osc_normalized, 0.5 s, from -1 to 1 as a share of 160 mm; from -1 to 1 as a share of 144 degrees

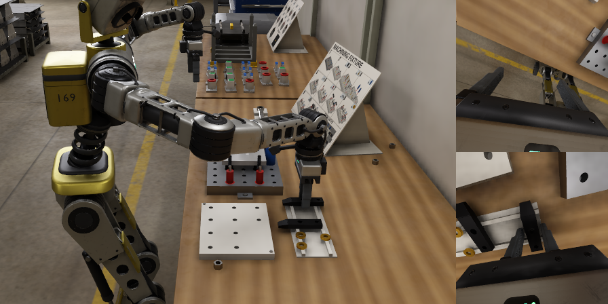R 509 -325 25, 0 0 -100, 19 98 0, 34. L 322 321 182, 0 0 -100, 0 -100 0, 110. Base. Camera 58 -1453 690, 20 89 -41, 98 -21 2

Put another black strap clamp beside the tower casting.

[0.001, 0.000, 0.049, 0.000, 0.000, 0.000, 0.99, 0.000, 0.000, 0.000, 0.000, 0.000, 0.000, -1.00, 0.000, 0.000, 0.000]
